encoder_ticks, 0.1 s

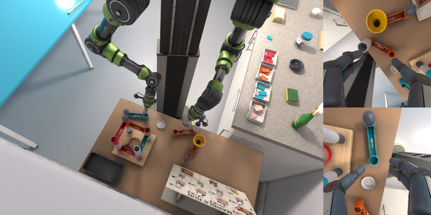R joints -64 -42 119 -40 -76 -106, 178 -183 945, -7 -20 -98, -99 9 6, 49, tips 0 -34 145, 12 33 147, -12 32 146. L joints -23 -29 126 21 -65 140, 297 96 1018, 1 5 -100, 52 -85 -4, 59, tips 0 38 146, 12 -38 147, -12 -37 146. Torso joints 843. Base. Camera 736 -95 2065, -45 1 -89, -3 100 3
1321,1566,3403,1598,1183,846,49,0,-34,145,12,33,147,-12,32,146,1784,1713,3485,2291,1306,3643,59,0,38,146,12,-38,147,-12,-37,146,843,0,0,2048

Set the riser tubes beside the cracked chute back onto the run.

1322,1567,3403,1598,1184,844,49,0,-33,145,12,33,147,-12,32,146,1897,1664,3424,2367,1388,3538,59,0,38,146,12,-37,147,-12,-38,146,843,0,0,2048
